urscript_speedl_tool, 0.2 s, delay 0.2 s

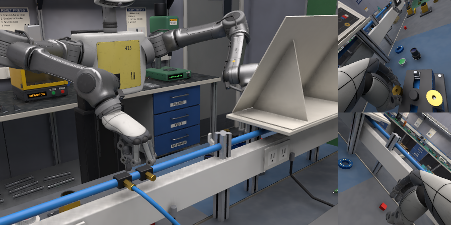R -87 360 769, 0 100 0, 84 0 -54, 32, tips 15 26 134, 26 75 136, 7 75 136, -11 43 71. L 262 417 1141, 0 100 1, 20 -1 98, 14, tips 16 -35 134, 26 -68 135, 7 -62 134, -11 -47 60. Camera 501, 0 27 96, 100 2 0

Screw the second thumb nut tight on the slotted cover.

speedl(in_tool([0.002, 0.000, -0.001, 0.00, 0.00, 0.00]), a=5) # right
rq_move(174) # right
set_thumb([0.000, 0.000, 0.000]) # right
set_index([0.000, 0.000, 0.000]) # right
set_middle([0.000, 0.000, 0.000]) # right
set_ring([0.000, 0.000, 0.000]) # right
speedl(in_tool([-0.001, 0.001, 0.000, 0.00, 0.00, 0.00]), a=5) # left
rq_move(254) # left
set_thumb([0.000, 0.000, 0.000]) # left
set_index([0.000, 0.000, 0.000]) # left
set_middle([0.000, 0.000, 0.000]) # left
set_ring([0.000, 0.000, 0.000]) # left
